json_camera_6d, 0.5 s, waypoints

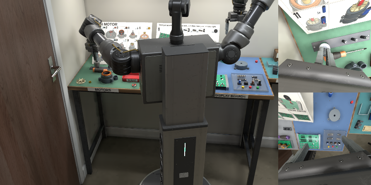R 589 -369 1888, 4 86 51, 99 -9 7, 110. L -295 -231 2144, 12 79 60, 82 27 -51, 9. Base. Camera 962, -4 -86 -51
{"right": {"position": [0.589, -0.369, 1.888], "rotation": [-0.107, -0.506, 0.856, 0.993, -0.093, 0.069], "gripper": 0.110}, "left": {"position": [-0.295, -0.231, 2.144], "rotation": [0.565, -0.548, 0.616, 0.817, 0.267, -0.511], "gripper": 0.009}, "base": [0.000, 0.000, 0.000]}

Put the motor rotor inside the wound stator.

{"right": {"position": [0.589, -0.368, 1.888], "rotation": [-0.107, -0.507, 0.856, 0.993, -0.093, 0.069], "gripper": 0.110}, "left": {"position": [-0.292, -0.259, 2.118], "rotation": [0.565, -0.548, 0.617, 0.817, 0.267, -0.511], "gripper": 0.006}, "base": [0.000, 0.000, 0.000]}
